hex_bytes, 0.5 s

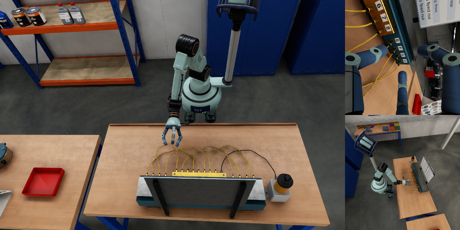R -113 1134 706, -11 34 -93, -74 -65 -15, 57, tips 0 -37 147, 32 18 147, -32 18 147. Base. Camera 1310, -8 78 62, 100 10 0

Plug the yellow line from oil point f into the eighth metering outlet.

7D593E59C95672CA6F40E8006CC8039048978046FC893803800800800
